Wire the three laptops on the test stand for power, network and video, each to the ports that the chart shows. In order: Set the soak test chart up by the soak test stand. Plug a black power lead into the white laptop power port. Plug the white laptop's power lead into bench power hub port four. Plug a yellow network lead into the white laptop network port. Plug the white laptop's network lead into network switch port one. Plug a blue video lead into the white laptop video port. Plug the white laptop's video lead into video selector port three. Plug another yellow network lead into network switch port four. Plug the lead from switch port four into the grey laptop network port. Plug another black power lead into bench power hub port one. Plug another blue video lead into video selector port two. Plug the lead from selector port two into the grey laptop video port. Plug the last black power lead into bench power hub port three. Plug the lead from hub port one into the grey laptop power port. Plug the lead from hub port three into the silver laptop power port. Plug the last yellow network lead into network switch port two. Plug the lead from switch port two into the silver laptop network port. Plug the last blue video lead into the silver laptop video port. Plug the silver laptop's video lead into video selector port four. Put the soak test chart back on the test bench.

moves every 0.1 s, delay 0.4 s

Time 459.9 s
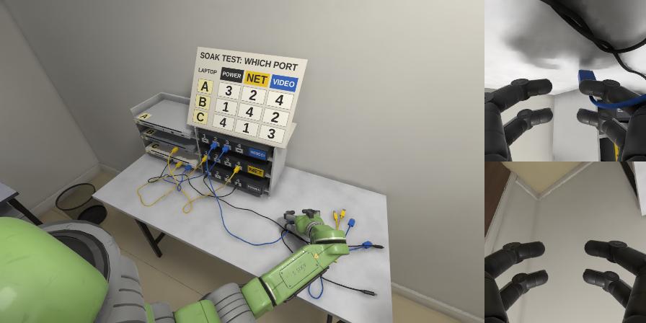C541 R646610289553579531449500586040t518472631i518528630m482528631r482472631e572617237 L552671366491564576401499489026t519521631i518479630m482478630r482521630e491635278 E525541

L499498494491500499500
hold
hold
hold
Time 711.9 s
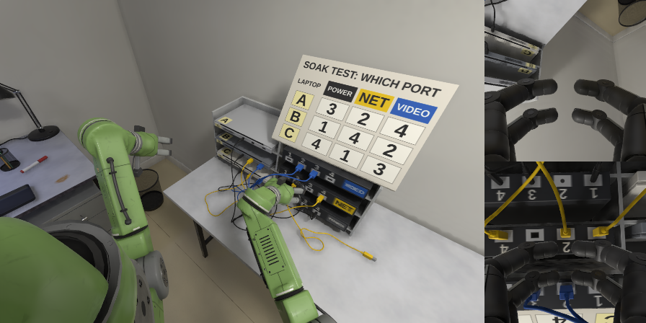C541 R542640375556548568423499564013t518486630i518514630m482514630r482486631e533624262 L430606389507566575400500509016t519516631i518484631m482484631r482516631e447617289 E525541

hold
hold
R498499496t500502500i500498500m500497499r500503500
R495500493t500505500i500495500m500494499r500505500
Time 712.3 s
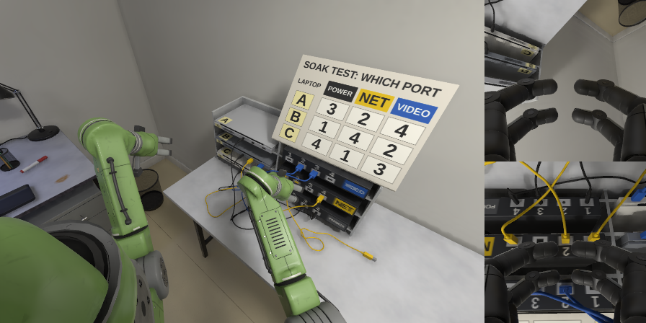C541 R538637371548565559422501563013t518486630i518514630m482514631r482486631e533618265 L430606389507566575400500509016t519516631i518484631m482484631r482516631e447617289 E525541

R490500488r500505500
R487498483t500504500i500495500m500495500r500505500
R486493479t500503500i500495500m500496500r500505500
R487487477t500503500i500495500m500495500r500505500
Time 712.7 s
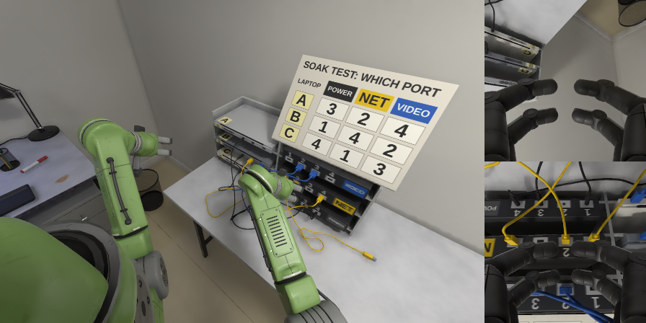C541 R538637370547567557423500563012t518486630i518514630m482514631r482486631e532618265 L430606389507566575400500509016t519516631i518484631m482484631r482516631e447617289 E525541

R496484475t500504500i500495500m500495500r500505500
R508486472498500501500t500504500i500495500m500495500r500506499
R524493469497500502500t500500499i500498498m500498498r500503498
R537499466496500503500t500503498i500493496m500493496r500507496
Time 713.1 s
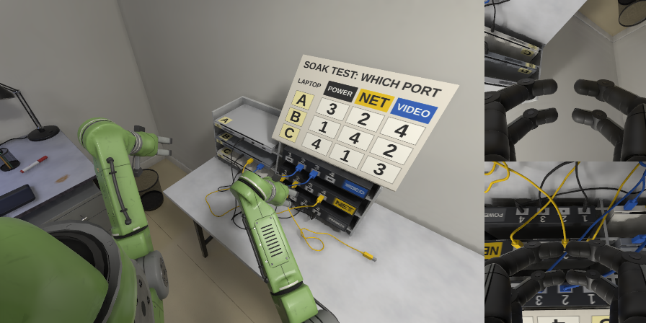C541 R533636364547567558422500563000t518492630i518508630m482507630r482492631e531619261 L430606389507566575400500509016t519516631i518484631m482484631r482516631e447617289 E525541

R542503465496500503500t500506496i500490493m500489493r500510493
R543503465496500503500t500508495i500488493m500487492r500512492e521512473
R543505466496500503500r500512492e519511474
R544507468495500502500e518509475
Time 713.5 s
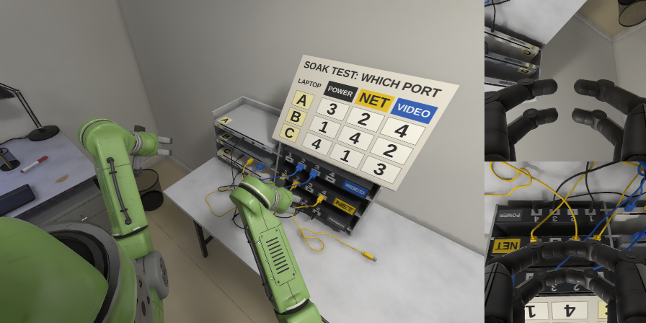C541 R535631353546568557422500563000t518493631i518506632m482506632r482494632e534621254 L430606389507566575400500509016t519516631i518484631m482484631r482516631e448617289 E525541

R544511474495500502500
R543517481495499503500
R543523490495499503500
R544528497495500503500
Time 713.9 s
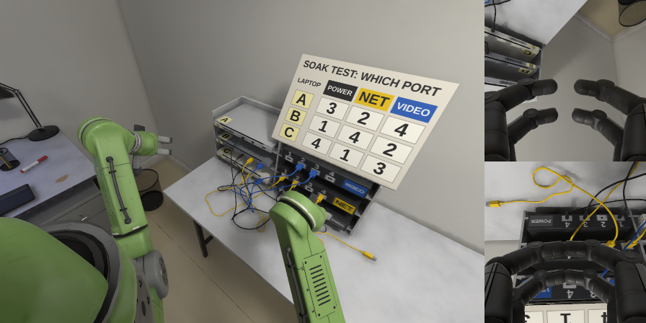C541 R552632338542573554421499562000t518494630i518505631m482505631r482494631e543625242 L430605389507566575400500509016t519516631i518484631m482484631r482516631e447617289 E525541

R545531500495500503500
R546531501496499504500
R545532501496499504500
R544532500496499503500
